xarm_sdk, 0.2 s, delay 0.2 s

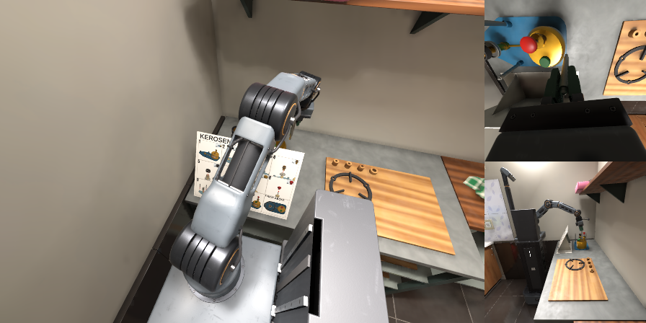R -80 -593 273, 3 -21 -98, -99 -13 0, 13. Base. Head -75 52. Camera -41 93 836, 16 -59 -79, -97 -26 0
arm.set_servo_cartesian([-80.0, -593.3, 272.8, 179.9, -12.2, -82.7])
arm.set_gripper_position(113)
base.move(0.0, 0.0, 0.0)
head.move(-74.9, 52.1)

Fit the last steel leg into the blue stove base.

arm.set_servo_cartesian([-10.9, -581.7, 290.6, 179.8, -11.8, -66.2])
arm.set_gripper_position(80)
base.move(0.1, 0.0, 0.0)
head.move(-74.8, 52.1)
